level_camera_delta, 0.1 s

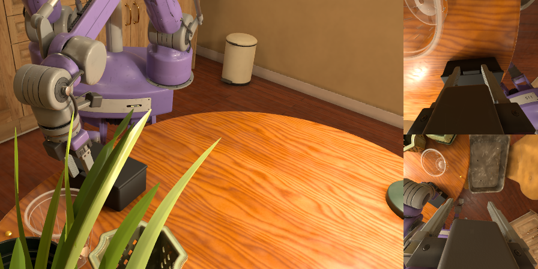R -395 241 553, 0 100 0, -99 0 -13, 80. L -199 525 640, 14 96 24, -86 0 51, 49. Camera 600, 5 53 85, 100 -9 0

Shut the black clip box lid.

R500500500 L499474502495500502531
